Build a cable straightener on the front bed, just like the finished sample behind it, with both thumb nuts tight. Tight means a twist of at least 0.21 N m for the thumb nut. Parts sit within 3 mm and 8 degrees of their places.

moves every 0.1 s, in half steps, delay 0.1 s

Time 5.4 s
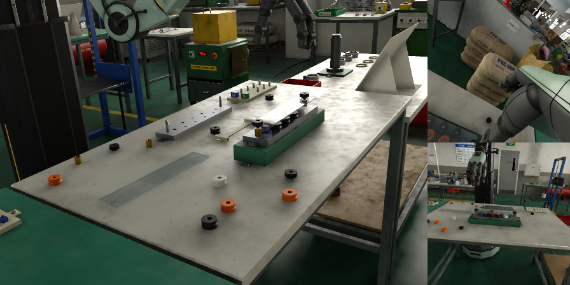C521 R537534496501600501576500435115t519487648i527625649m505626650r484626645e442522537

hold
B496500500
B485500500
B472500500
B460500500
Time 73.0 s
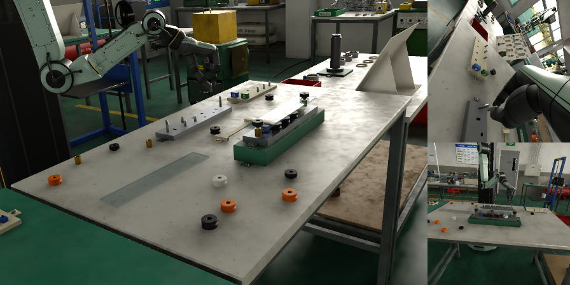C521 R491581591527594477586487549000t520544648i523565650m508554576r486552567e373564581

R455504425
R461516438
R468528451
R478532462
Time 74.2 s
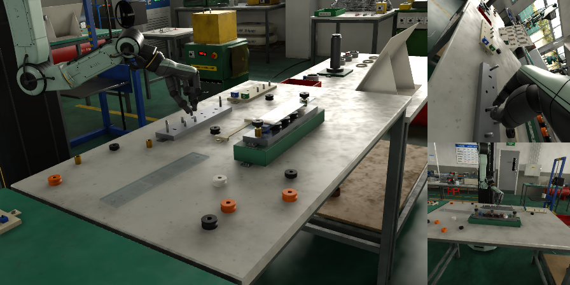C521 R476593569526594477587488548000t520544648i523565650m508554576r486552567e357565581

hold
R502502498
R504504498
hold
R500502500
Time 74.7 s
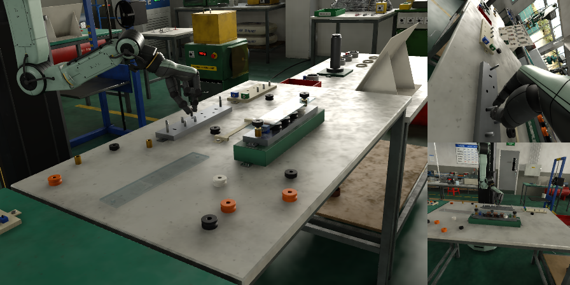C521 R477593569526594477587488548000t520544648i523565650m508554576r486552567e357565581

R500504500
R500504500
R500504500
hold
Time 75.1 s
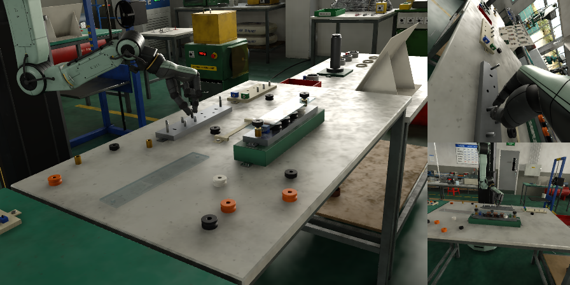C521 R477594569526594477587488548000t520544648i523565650m508554576r486552567e357565581

hold
hold
R500500498
hold
R500502498
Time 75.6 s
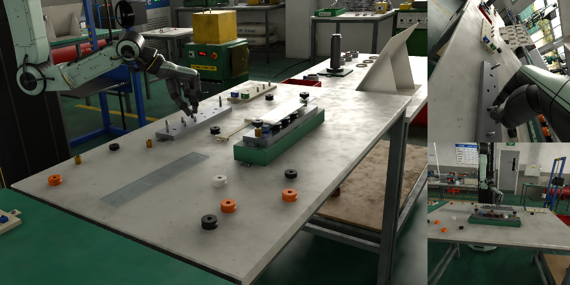C521 R477594569526594477587488548000t520544648i523565650m508554576r486552567e357565581

hold
R500502500
hold
R500502500
R500504500
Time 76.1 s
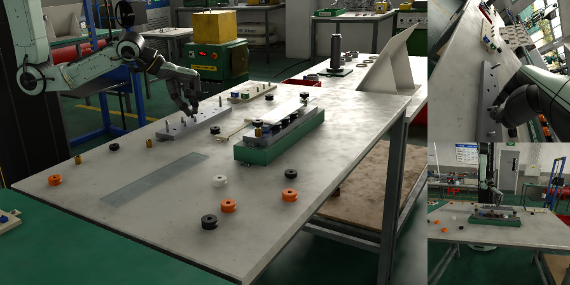C521 R477595568526594477587488548000t520544648i523565650m508554576r486552567e356565581

hold
hold
hold
R500502500
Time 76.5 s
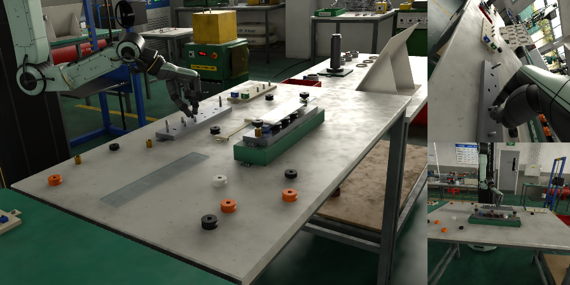C521 R477595568526594477587488548000t520544648i523565650m508554576r486552567e356565581

R500504500
R500506502
R500506502
R498506500
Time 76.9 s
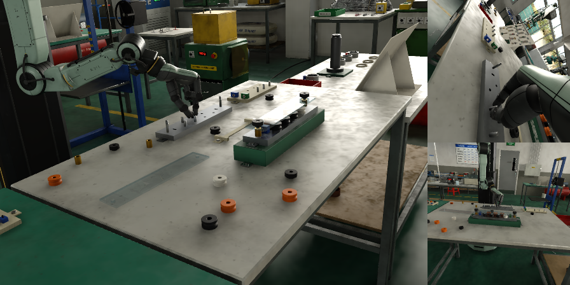C521 R477596569526594477587488548000t520544648i523565650m508554576r486552567e356565581

hold
R500504500
hold
hold
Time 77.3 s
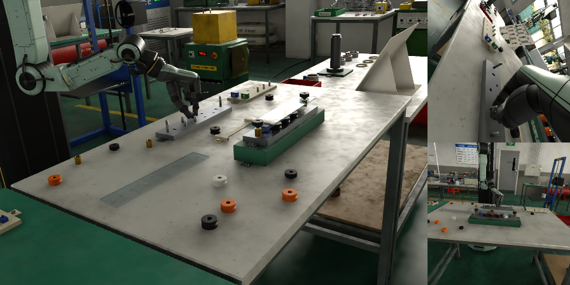C521 R477597569526594477587488548000t520545648i523565650m508554576r486552567e356565581

R500502498t502507498i500493498
R500500498t500499500i500499500
Ri500501500
R500498500t500499500
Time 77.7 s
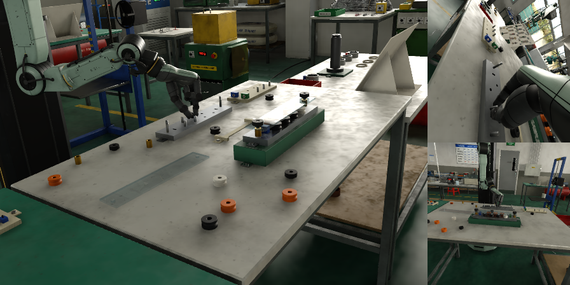C521 R477597569526594477587488548000t520544648i522567651m508554576r486552567e356565581

Rt500499500i500500499
R500496500t500499500i500501500
R500494500t501495500i500505500m500500501r500500501
R500488500t500490500i498511500m500501504r500498506
